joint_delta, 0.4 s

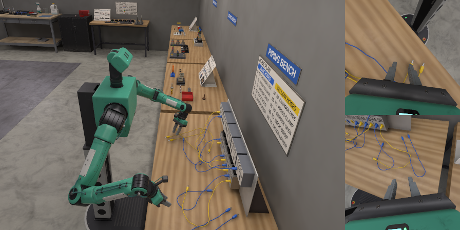R joints -26 40 52 120 77 -90 -33, 381 -554 217, 56 27 -79, 43 -90 0, 33. L joints 37 48 -51 113 83 -98 -87, 428 214 104, -33 -26 -91, -64 77 2, 33. Torso joints 732. Base. Camera 387 -1402 1184, 1 87 -50, 100 1 3

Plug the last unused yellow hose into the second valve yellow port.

R500500499500500500500500 L474538478504486500354500 B500500500
